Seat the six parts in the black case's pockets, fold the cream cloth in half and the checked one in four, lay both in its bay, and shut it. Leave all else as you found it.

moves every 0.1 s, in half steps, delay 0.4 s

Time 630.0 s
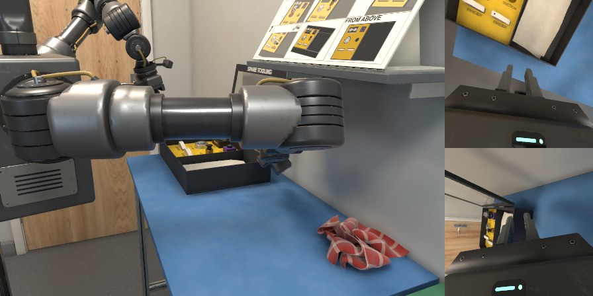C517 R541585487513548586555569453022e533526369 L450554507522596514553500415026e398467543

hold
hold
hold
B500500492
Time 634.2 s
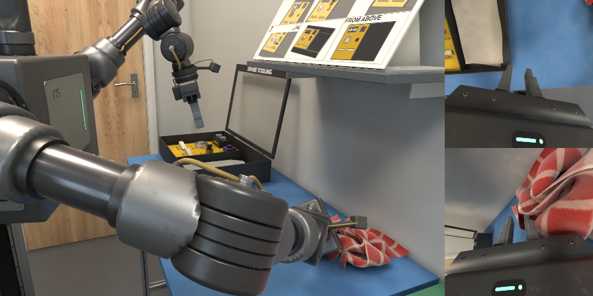C517 R566603424549540578533574442022e503546323 L485554473526597503512500401026e453467527

R500498500
R500486500e502486498
R498470498e503476492
R488454497e502464484
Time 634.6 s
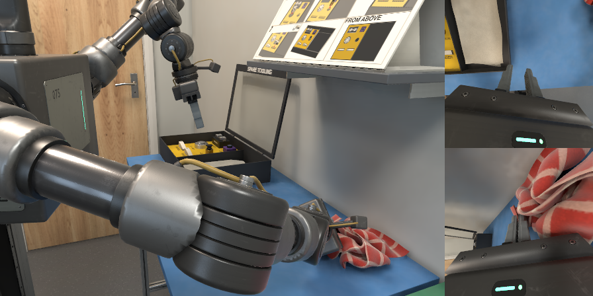C517 R567603425549540578533574442002e504546324 L485554473526597503512500401026e453467527

R474446495500498502500e501458478
R450440494493490505500
R432442492487478511500
R419444490478466516500
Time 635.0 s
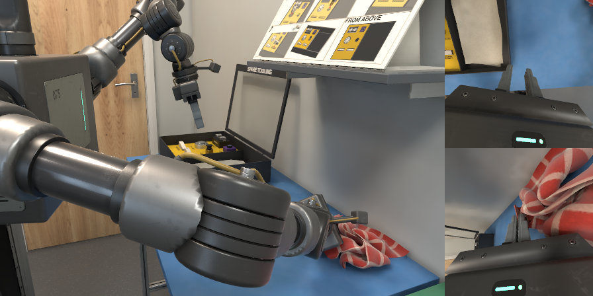C517 R567600425549540578533574442002e504544323 L485554473526597503512500401026e453467527

R413450488470458519500
R409454487462452518500
R409456483456446515500e496382532
R412456482452442511500e494376552
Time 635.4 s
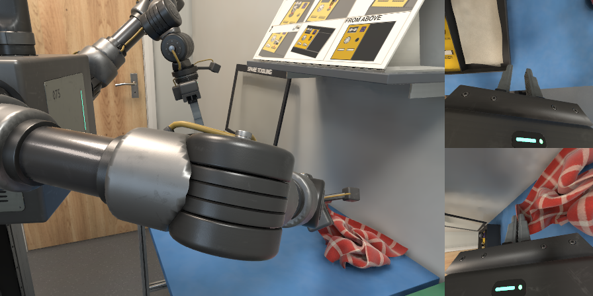C517 R556588424540546579535573441002e503533317 L485554473526597503512500401026e453467527

R412454480449438504500
R416454478448436498500
R422452477449434490500
R432450478452434484500
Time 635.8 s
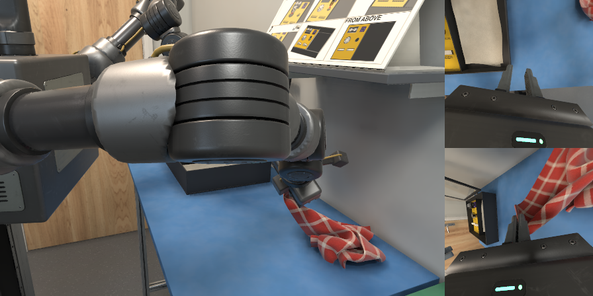C517 R541580421513565575545563437002e502513317 L485554472526597503512500401026e453467527

R442448481454434479500
R451442486457434473500
R461434491462434467500
R472422497468434464500e409396586
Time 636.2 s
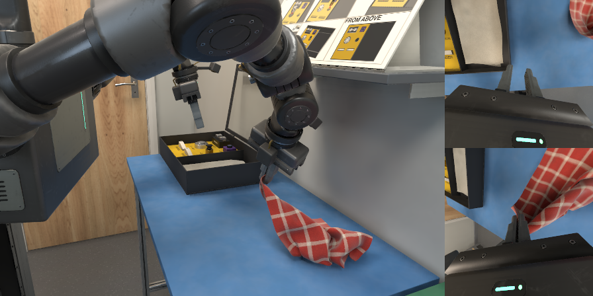C517 R523570416487589544575538447002e499489331 L485554473525597503512500401026e454467526

R482414500474436463500e401404573
R491408505480440463500e410424548
R495406507486444466500e423442525
R499406512490450469500e437454505
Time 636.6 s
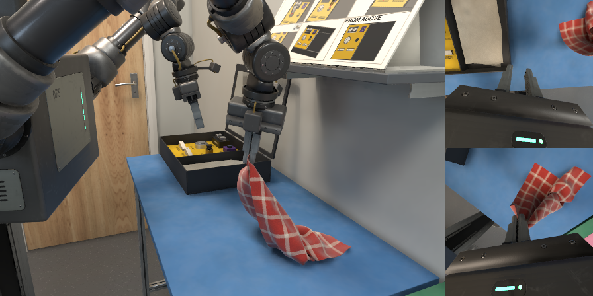C517 R515560414490598516595514474002e488468350 L485554473525597503512500401026e454467526

R499404512493456471500e444460495
R496408514496470479500e454470495
R495416511499484490500e468482496
R497434510e479490504
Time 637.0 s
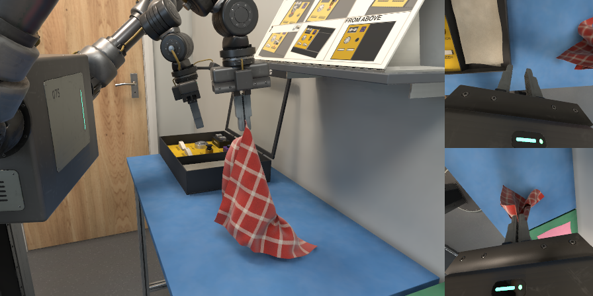C517 R512540415514599502597486519002e470452360 L485554473526597503512500401026e453467527

R497454508e483492506
R500470504e487492509
R498480502
hold
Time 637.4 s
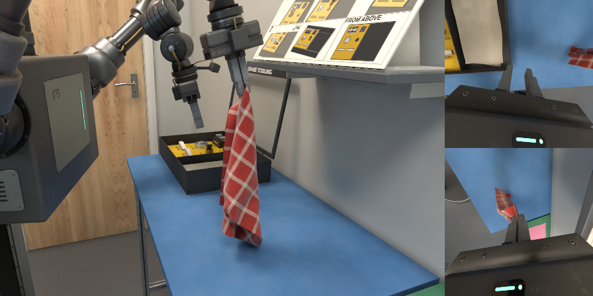C517 R511522418526597503589475537002e461446359 L485554473526597503512500401026e453467527

hold
R500500500
hold
hold
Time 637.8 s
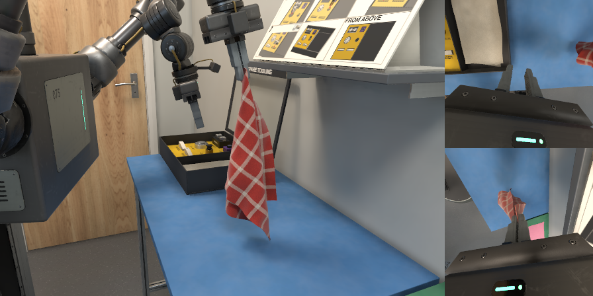C517 R511516418526597503589475537002e458444360 L485554473526597503512500401026e453467527

hold
hold
hold
hold
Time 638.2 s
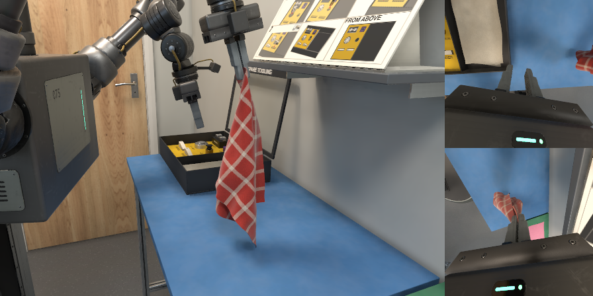C517 R511516418526597503590475537002e458444360 L485554473526597503512500401026e453467527

hold
hold
hold
hold
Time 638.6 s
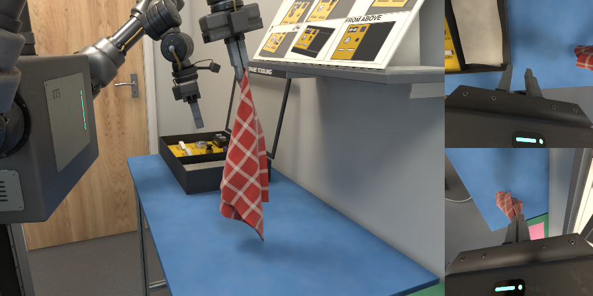C517 R511516418526597503590475537002e458444360 L485554473526597503512500401026e453467527

hold
hold
hold
hold
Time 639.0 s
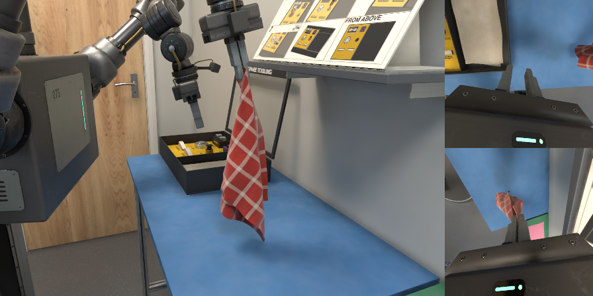C517 R511516418526597503590475537002e458444360 L485554473526597503512500401026e453467527

hold
hold
hold
hold
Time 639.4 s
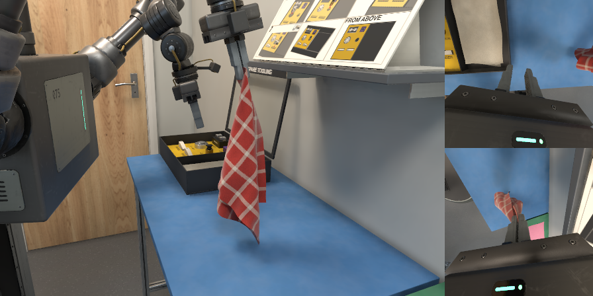C517 R511516418526597503590475537002e458444360 L485554473526597503512500401026e453467527

hold
hold
hold
hold
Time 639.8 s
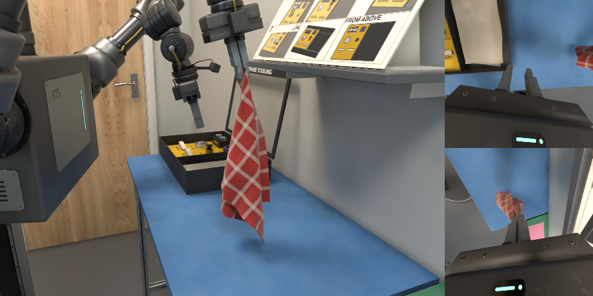C517 R511516418526597503590475537002e458444360 L485554473526597503512500401026e453467527

hold
hold
hold
hold
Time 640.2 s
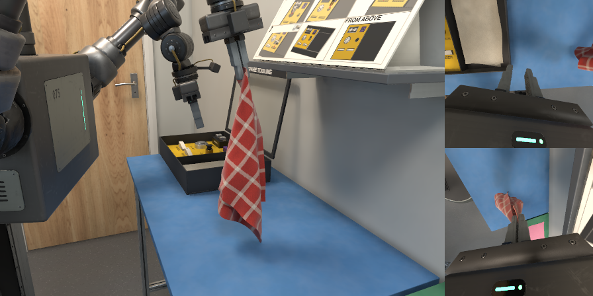C517 R511516418526597503590475537002e458444360 L485554473526597503512500401026e453467527

hold
hold
hold
hold
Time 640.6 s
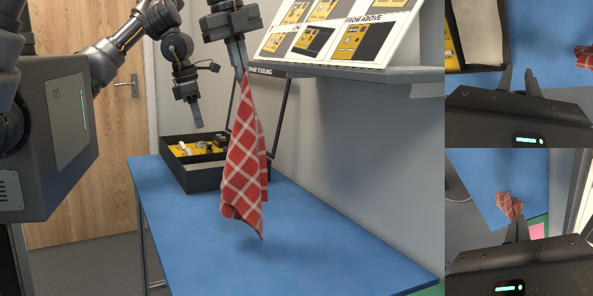C517 R511516418526597503590475537002e458444360 L485554473526597503512500401026e453467527

hold
hold
hold
hold
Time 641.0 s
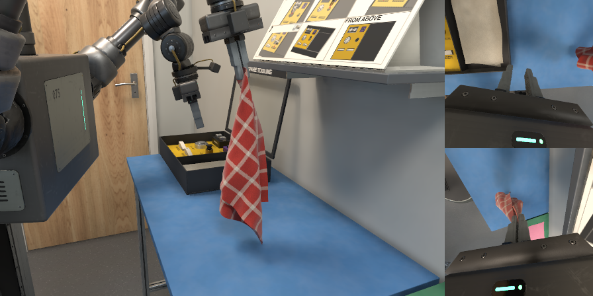C517 R511516418526597503590475537002e458444360 L485554473526597503512500401026e453467527

hold
hold
hold
hold
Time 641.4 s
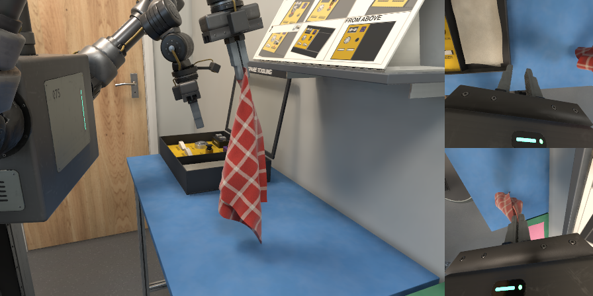C517 R511516418526597503590475537002e458444360 L485554473526597503512500401026e453467527

hold
hold
hold
hold
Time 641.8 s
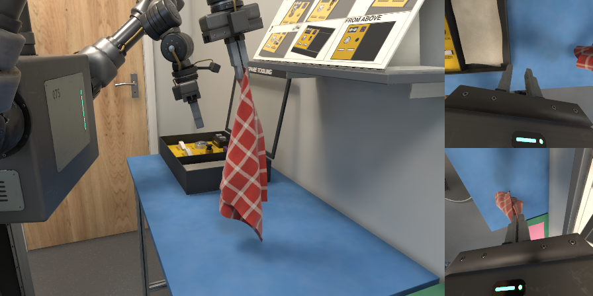C517 R511516418526597503590475537002e458444360 L485554473526597503512500401026e453467527

hold
hold
hold
hold
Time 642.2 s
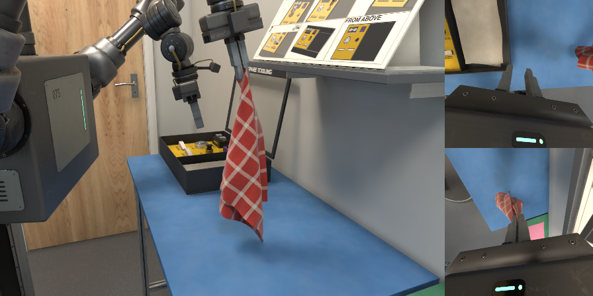C517 R511516418526597503590475537002e458444360 L485554473526597503512500401026e453467527

hold
hold
hold
hold
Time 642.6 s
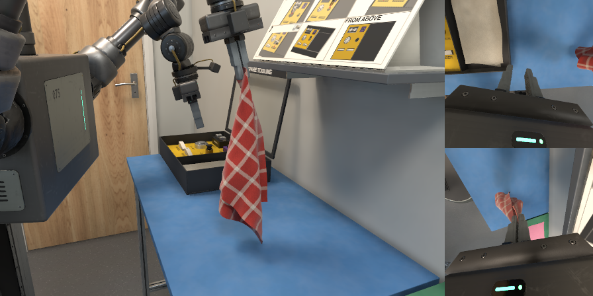C517 R511516418526597503590475537002e458444360 L485554473526597503512500401026e453467527

R500500500498496500500 L522504486500506498505
R500500500498492500500 L544508471501516492500
R502500500496484500500 L561510459502540482497
R502500498494476499500 L564510455500562470500
R500498500490466499500e502502500 L560508453496578463500e514548538
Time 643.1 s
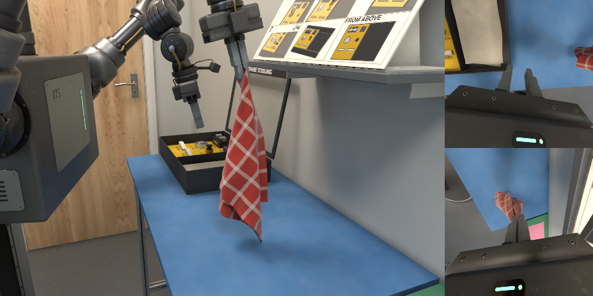C517 R511516418526597503589475537002e458444360 L485554472526597503512500401026e453467527

R498498502488458497500 L554506454491584461507e504570565
R498500502488456497500 L546506455482584462500e493598592
R500500500488456499500 L538506454476586463500e483626607
R500500500488460499500 L530506453472586466500e474636604
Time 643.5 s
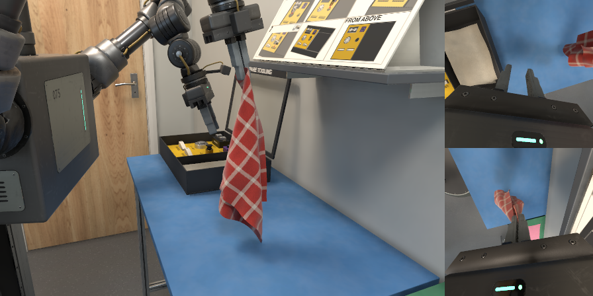C517 R512516418525597503584476549002e458444360 L497556464538592494481501402028e459471524

R500500502490466499500e506502501 L525504455467586470500e472634587
R500500500492474499500 L521502456463586473500e479624562
R500500498496484502500e513506495 L517502456458584479500e499604530
L515504455455586487500
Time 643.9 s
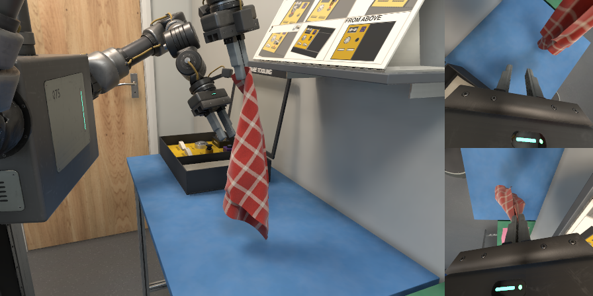C517 R511516418526597503565480573002e457444360 L505558455546579459431502428028e459488540

R500500498500498500500 L513504455455586493500
L513506457460578499500
L515510461465566504500
L518510466479540504500
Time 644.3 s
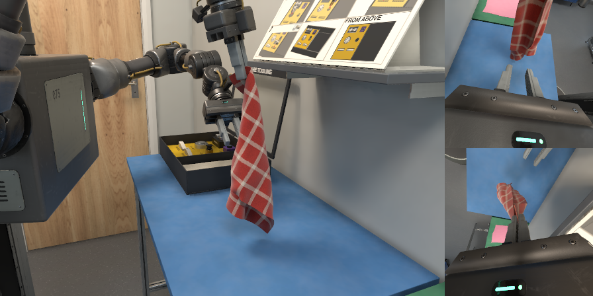C517 R511516419526597503553483583002e458444360 L509559446521558422403503477028e457511551

L518512470490518503500
L510506481
L503502492
hold
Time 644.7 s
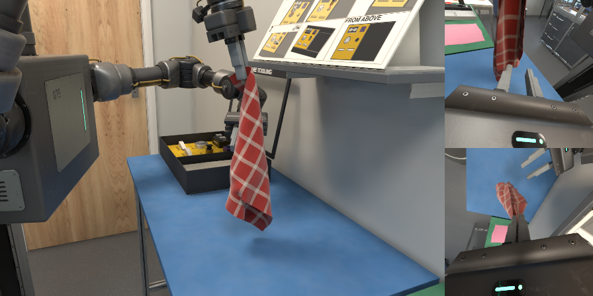C517 R511516418526597503553483583002e458444360 L512561438477536410403503525028e469522542

hold
hold
hold
hold
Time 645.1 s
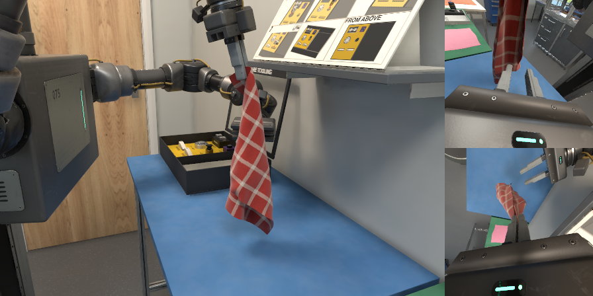C517 R511516418526597503553483583002e458444360 L514562435473534410404503529028e474525535

hold
L500500500
hold
hold
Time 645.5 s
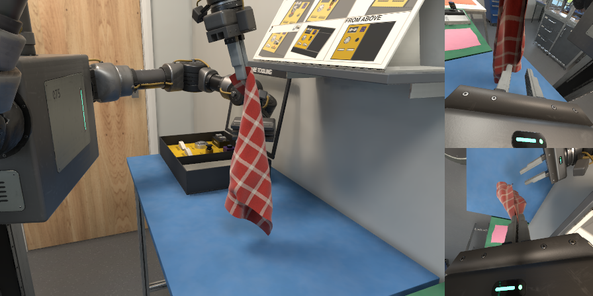C517 R511516418526597503553483583002e458444360 L514562435474534410404503529028e474525536

hold
hold
hold
hold
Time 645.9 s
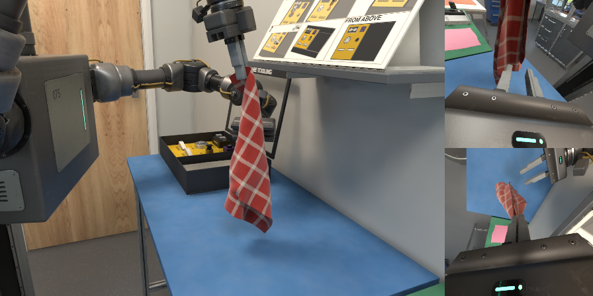C517 R511516418526597503553483583002e458444360 L514562435474534410404503529028e474525536

hold
hold
hold
hold
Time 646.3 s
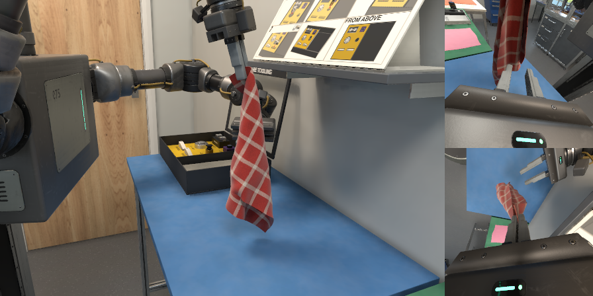C517 R511516418526597503553483583002e458444360 L514562435474534410404503529028e474525536

hold
hold
hold
hold
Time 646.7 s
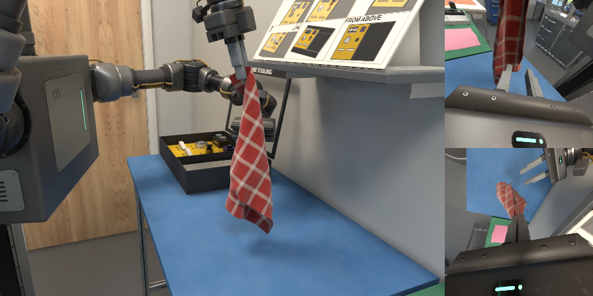C517 R511516418526597503553483583002e458444360 L514562435474534410404503529028e474525536

hold
hold
hold
hold
hold
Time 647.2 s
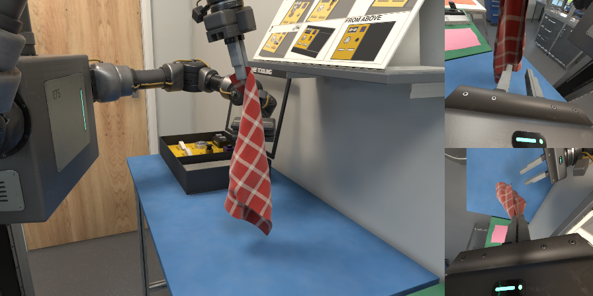C517 R511516418526597503553483583002e458444360 L514562435474534410404503529028e474525536

hold
hold
hold
hold
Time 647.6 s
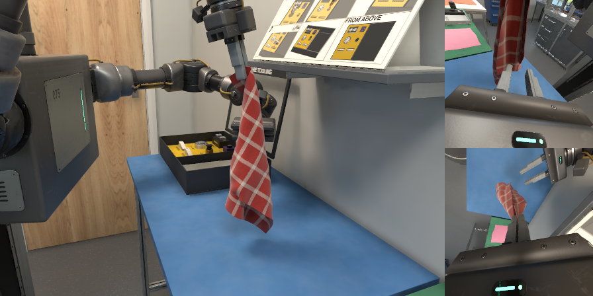C517 R511516418526597503553483583002e458444360 L514562435474534410404503529028e474525536

L488504482500488496500
L478510467499476494500
L472510463499474494500
L478506467499478494500
L486508466498486496500
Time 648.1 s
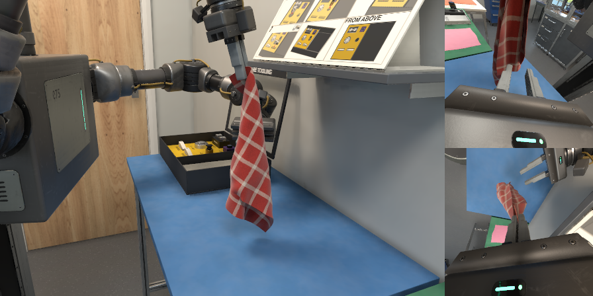C517 R511516418526597503553483583002e458444360 L514562435474534410404504528028e474525536

L494512465
L496514465500498500500
L496512467
L497508473
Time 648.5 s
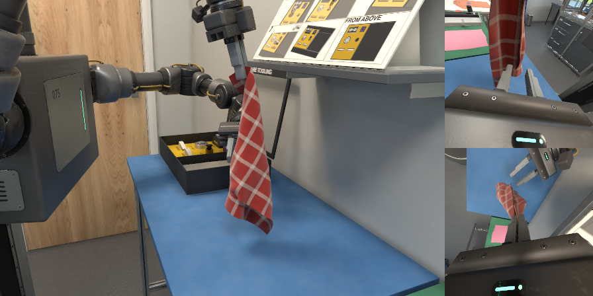C517 R511516419526597503553483583002e458444360 L509564428491534407401508513028e471529540

L498504482
hold
L498502496500500500472
L500500500e500494500
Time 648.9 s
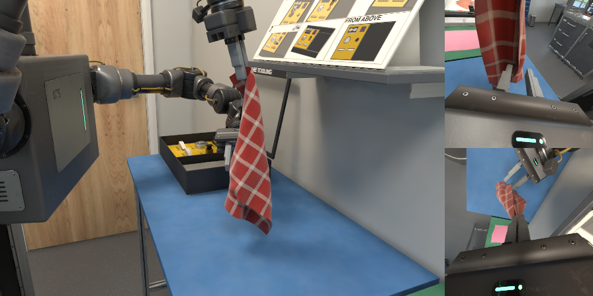C517 R511516418526597503553483583002e458444360 L508566421492534406401508511028e473532537

Le500494500
hold
hold
hold
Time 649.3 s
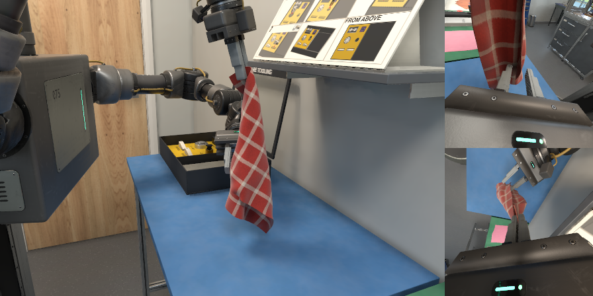C517 R511516418526597503553483583002e458444360 L508567419492534406401508511025e474532536

hold
hold
hold
hold
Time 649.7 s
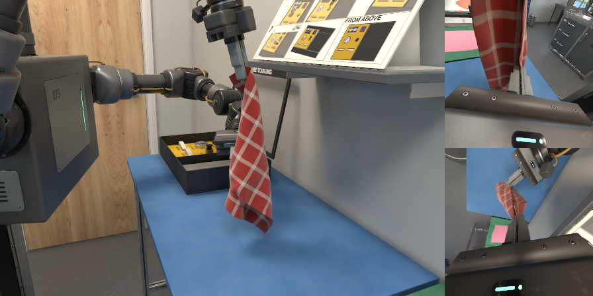C517 R511516418526597503553483583002e458444360 L508567419492534406401508511002e474531536

hold
R500498500500502500500
R496498496504514500500 L496498500502500500500
R493496491506530503500 L490496501506498501500
R489496487511546505500 L484494502510496501500
R488494482513558506500 L479494504514494504500
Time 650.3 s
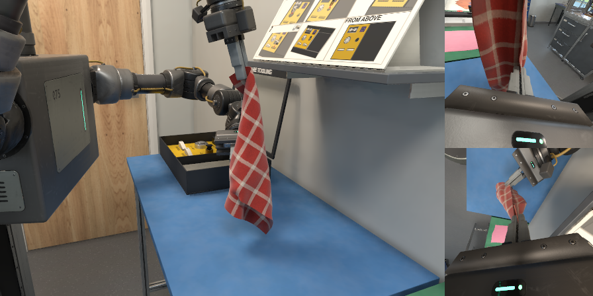C517 R511516418526597503553483583002e458444360 L508567419492534406401508511002e474532536

R488494480515570506500 L477494505516494504500
R488494480515574506500 L477492505516494504500
R486494478515574506500 L477490507516494502500
R487496476515574506500 L477490509518494504500
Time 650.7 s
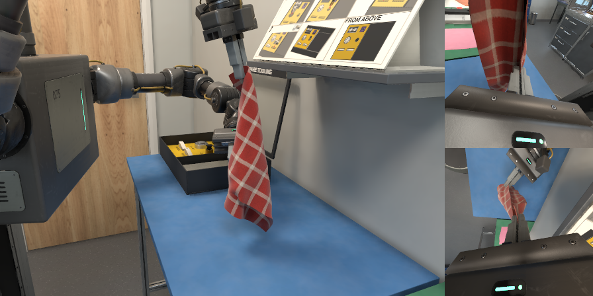C517 R510516417525597503567481572002e459445359 L507566420493537407401507510002e474530536

R487496474515574508500 L475490511520492504500
R489498473515574508500 L473490511520492504500
R489498473513576508500e503500476 L474488513522492505500
R489498473513576506500e495494475 L474486515522492505500
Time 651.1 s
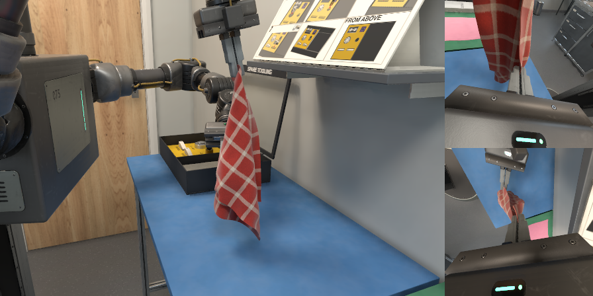C517 R508515413522598502593479530002e461445355 L502565421496547412400504506002e473524537

R489500471511576505500e497498473 L472484517522492505500
R490502469511576505500e503504470 L470484519522492505500
R492506469511576507500e497500471 L472482519524492505500
R492508467511576507500e497500471 L474480519526490505500
